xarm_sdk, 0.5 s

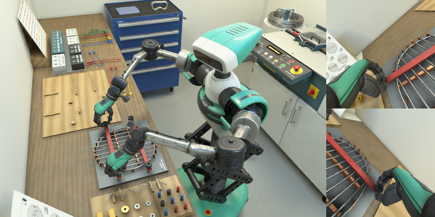R 597 -148 63, 0 1 -100, 98 22 0, 22, tips 15 30 124, 24 66 125, 6 66 125, -10 41 57, -22 41 52. L 607 171 66, -1 0 -100, -100 3 1, 21, tips 18 -29 124, 24 -65 124, 6 -66 125, -10 -41 57, -21 -41 52. Base. Camera 689 890 965, -28 -73 -63, -94 35 1
right.set_servo_cartesian([597.4, -148.5, 63.0, 179.8, -0.3, 102.7])
right.set_gripper_position(191)
right.move_thumb(14.7, 29.6, 123.9)
right.move_index(24.3, 66.3, 124.8)
right.move_middle(6.3, 66.1, 124.7)
right.move_ring(-9.5, 40.5, 56.9)
right.move_little(-21.5, 40.8, 51.6)
left.set_servo_cartesian([606.8, 171.1, 65.7, 179.6, 0.2, -91.8])
left.set_gripper_position(183)
left.move_thumb(17.8, -29.3, 123.8)
left.move_index(23.6, -64.5, 124.4)
left.move_middle(5.6, -65.5, 125.0)
left.move_ring(-9.7, -41.0, 56.9)
left.move_little(-21.4, -40.6, 51.6)
base.move(0.0, 0.0, 0.0)

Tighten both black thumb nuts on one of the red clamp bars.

right.set_servo_cartesian([597.7, -148.0, 63.6, 179.9, -0.7, 51.5])
right.set_gripper_position(61)
right.move_thumb(16.2, 43.7, 120.0)
right.move_index(22.4, 59.6, 123.0)
right.move_middle(6.2, 60.1, 122.7)
right.move_ring(-10.0, 42.9, 55.5)
right.move_little(-21.5, 41.6, 51.0)
left.set_servo_cartesian([607.1, 173.2, 67.1, 179.9, 0.1, -142.6])
left.set_gripper_position(53)
left.move_thumb(13.1, -41.1, 119.8)
left.move_index(23.1, -60.8, 123.4)
left.move_middle(5.6, -59.1, 122.8)
left.move_ring(-10.1, -43.5, 55.5)
left.move_little(-21.3, -41.4, 50.9)
base.move(0.1, 0.1, 0.0)
